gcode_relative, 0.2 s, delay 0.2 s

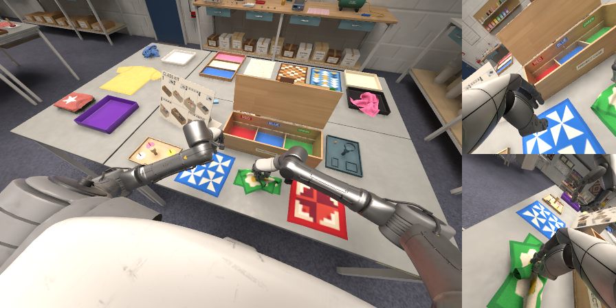R 499 14 46, 0 0 -100, -3 100 0, 0, tips 18 45 134, 27 56 136, 4 54 135, -11 51 131. L 521 239 163, 0 0 -100, -100 -3 0, 30, tips 15 -28 134, 25 -74 135, 7 -74 135, -11 -74 131. Base. Head 20 54. Camera 123 26 743, 54 20 -82, 34 -94 0

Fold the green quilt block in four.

G4 P0
